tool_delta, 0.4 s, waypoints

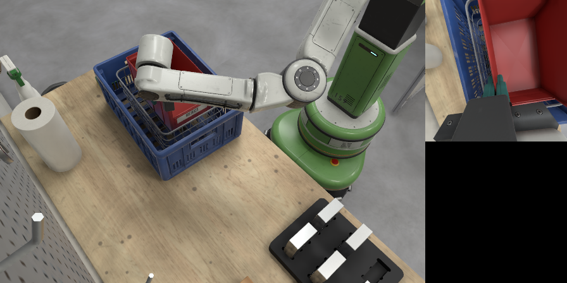R -160 771 635, -15 96 25, 81 -3 59, 7. Camera 971, 0 84 53, 100 0 0

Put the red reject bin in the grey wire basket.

R486499548499501500493
